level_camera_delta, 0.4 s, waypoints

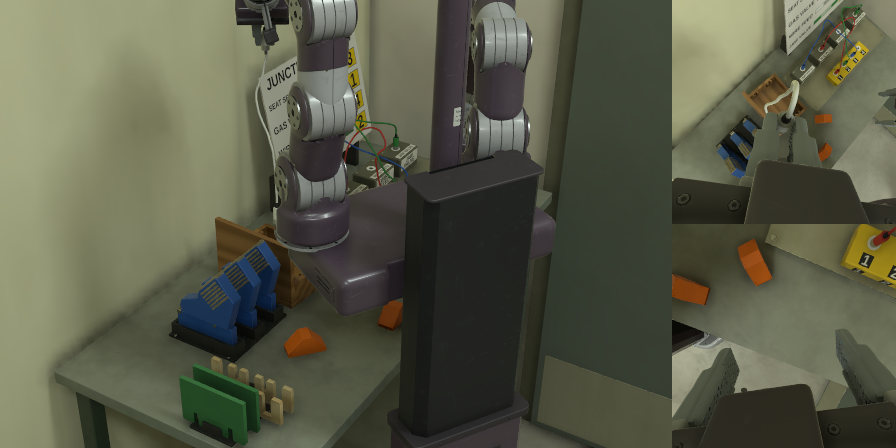R 229 1147 2065, -26 97 1, 0 -1 100, 94. L -135 748 1907, -2 81 58, 100 0 3, 14. Base. Camera 1381, 0 52 85, 100 0 0

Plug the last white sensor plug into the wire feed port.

R500500497500494503500 L511502503499505500486 B500500500
